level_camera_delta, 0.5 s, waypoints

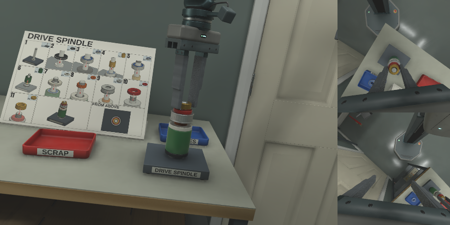R 472 -71 710, 0 100 0, -81 0 -59, 128. L 55 131 600, 0 100 0, -73 0 -68, 44. Base. Camera 1173, 3 26 97, 99 -13 0

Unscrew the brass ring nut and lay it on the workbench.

R500500500 L499500499500545500480 B500500500
